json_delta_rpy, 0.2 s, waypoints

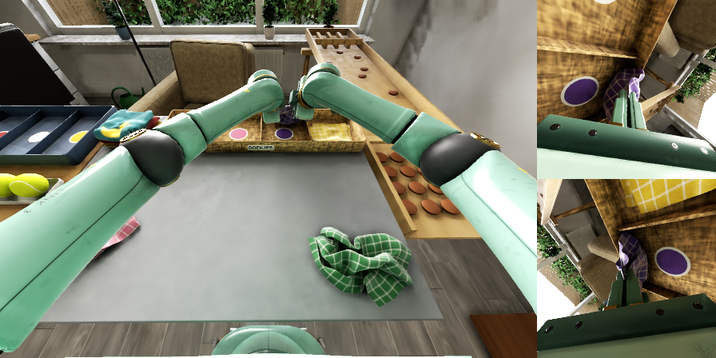R 793 -98 875, 73 13 -67, -68 13 -72, 3. L 801 -18 857, 73 -12 -67, 68 13 72, 3. Base. Head 0 52. Camera 216 -1 1206, 62 0 -78, 0 -100 0

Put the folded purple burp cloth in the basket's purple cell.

{"right": {"position": {"x": -33.7, "y": -1.3, "z": -27.6}, "rotation": {"roll": 0.0, "pitch": 8.5, "yaw": 1.5}, "grip": 0.00}, "left": {"position": {"x": -25.7, "y": 1.7, "z": -23.4}, "rotation": {"roll": -0.2, "pitch": 8.8, "yaw": -1.6}, "grip": 0.00}, "head": {"pan": -0.1, "tilt": 0.0}}
